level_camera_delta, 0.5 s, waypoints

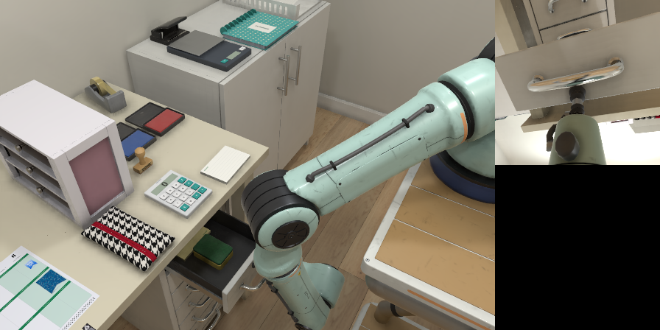R 14 882 591, -79 34 51, -54 0 -84, 40. Camera 1458, 0 68 74, 100 0 0

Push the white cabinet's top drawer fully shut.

R403499563498500497500
